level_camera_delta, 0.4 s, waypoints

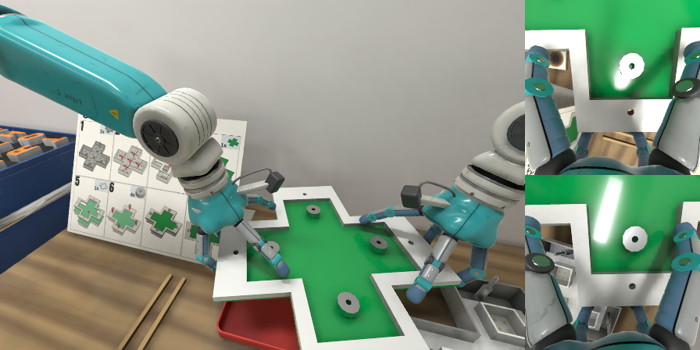R 239 288 219, -26 97 -1, 65 18 74, 121, tips 0 -99 105, 91 0 111, 0 36 123, -37 0 123. L -40 287 246, 26 97 2, 72 -18 -67, 122, tips 0 98 105, 93 0 110, 0 -38 124, -37 0 123. Base. Head 22 31. Camera 398, 0 52 85, 100 0 0

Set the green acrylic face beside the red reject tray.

R496500502501499501496t500500501i503500498m499497499r504501499 L504499499500500500485t500500500i503500497m499504500r503499500 B501497535
